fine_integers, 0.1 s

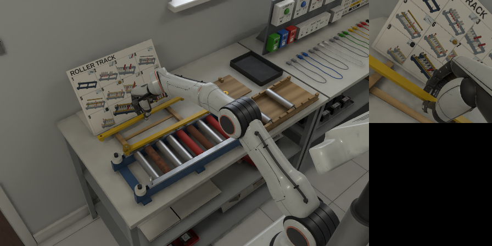R 897 49 57, 0 -1 -100, 100 3 0, 13, tips 20 50 176, 33 84 177, 7 85 177, -15 61 80, -31 60 73. Base. Camera -125 565 1106, 58 -42 -70, -59 -81 0
89713,4856,5729,21864,22484,-186,1330,2002,4974,17563,3300,8412,17714,746,8455,17703,-1477,6121,7952,-3146,5969,7253,0,0,0

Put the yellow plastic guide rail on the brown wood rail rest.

89748,4839,5737,21849,22453,-128,59,2345,8689,15960,3015,6571,17027,718,6566,16802,-1512,6171,7913,-3081,5960,7253,19,-4,0
